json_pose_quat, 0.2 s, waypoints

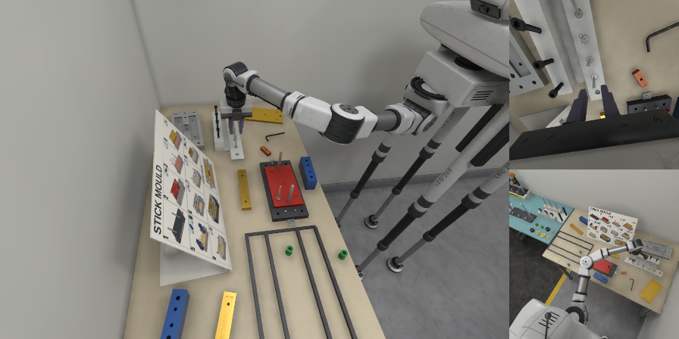R 833 -154 959, 0 0 -100, -100 1 0, 25. Base. Camera 924 589 1564, -15 -65 -74, -98 17 5
{"arm": {"position": [0.833, -0.154, 0.959], "rotation": [0.001, -0.703, 0.711, -0.001], "gripper": 0.025}, "base": [0.000, 0.000, 0.000]}

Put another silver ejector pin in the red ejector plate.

{"arm": {"position": [0.833, -0.154, 0.954]}}
